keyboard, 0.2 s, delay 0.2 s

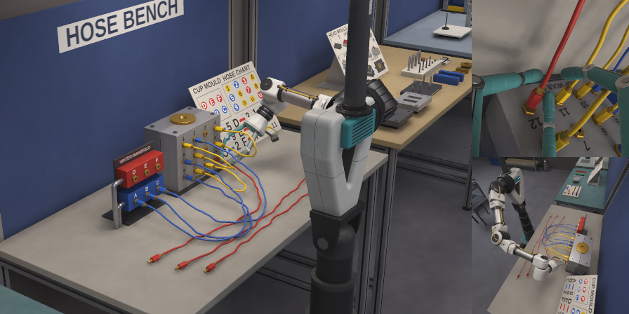R -26 1101 2451, -60 69 -40, -40 -69 -60, 26, tips 0 -17 200, 18 11 200, -18 8 199. Base. Camera 1159, 0 40 92, 100 0 0

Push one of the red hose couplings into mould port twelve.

> d4 r2 x1 middle 3 0 0
